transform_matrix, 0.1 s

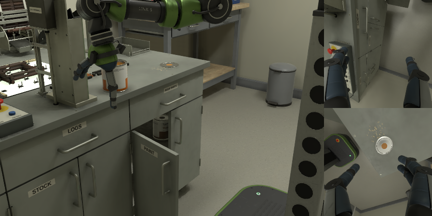R 675 -139 1009, 0 -1 -100, 92 -40 0, 88, tips 0 -52 146, 12 53 147, -12 53 147. L 347 662 969, 39 -3 -92, -92 -1 -39, 126, tips 0 75 145, 12 -74 147, -12 -74 147. Camera -420 1313 1310, 58 -72 -38, -78 -63 0
right matrix: 0.400 0.917 0.000 0.675 0.916 -0.400 -0.007 -0.139 -0.006 0.002 -1.000 1.009; gripper: 0.088; thumb: 0.000 -0.052 0.146; index: 0.012 0.053 0.147; middle: -0.012 0.053 0.147
left matrix: -0.002 -0.922 0.387 0.347 -0.999 -0.012 -0.033 0.662 0.035 -0.387 -0.921 0.969; gripper: 0.126; thumb: 0.000 0.075 0.145; index: 0.012 -0.074 0.147; middle: -0.012 -0.074 0.147

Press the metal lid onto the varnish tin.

right matrix: 0.623 0.782 0.004 0.683 0.782 -0.623 -0.003 -0.139 0.000 0.005 -1.000 1.004; gripper: 0.092; thumb: 0.000 -0.055 0.145; index: 0.012 0.054 0.146; middle: -0.012 0.054 0.146
left matrix: 0.026 -0.817 0.577 0.402 -0.993 -0.086 -0.077 0.605 0.112 -0.571 -0.813 0.960
